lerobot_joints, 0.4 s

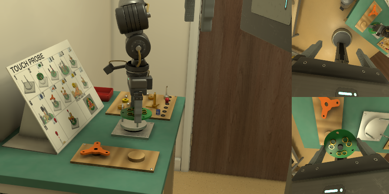R joints 83 22 -112 107 -67 -13 -3, 446 -156 126, 0 1 -100, -6 -100 -1, 95. L joints 128 22 -96 132 -71 31 -156, 365 129 452, 0 0 -100, 0 -100 0, 110. Torso joints 929. Camera 638 967 592, -18 -92 -34, -98 18 3
{"right_j1.pos": 83.1, "right_j2.pos": 21.8, "right_j3.pos": -112.0, "right_j4.pos": 106.8, "right_j5.pos": -67.5, "right_j6.pos": -13.1, "right_j7.pos": -3.0, "right_grip.pos": 86, "left_j1.pos": 128.0, "left_j2.pos": 21.7, "left_j3.pos": -96.4, "left_j4.pos": 132.5, "left_j5.pos": -70.5, "left_j6.pos": 31.0, "left_j7.pos": -155.7, "left_grip.pos": 100, "t1.pos": 929.0}

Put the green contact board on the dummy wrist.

{"right_j1.pos": 83.1, "right_j2.pos": 38.1, "right_j3.pos": -112.8, "right_j4.pos": 112.5, "right_j5.pos": -66.4, "right_j6.pos": -15.3, "right_j7.pos": -4.4, "right_grip.pos": 77, "left_j1.pos": 128.0, "left_j2.pos": 21.7, "left_j3.pos": -96.4, "left_j4.pos": 132.6, "left_j5.pos": -70.5, "left_j6.pos": 31.0, "left_j7.pos": -155.7, "left_grip.pos": 100, "t1.pos": 929.1}
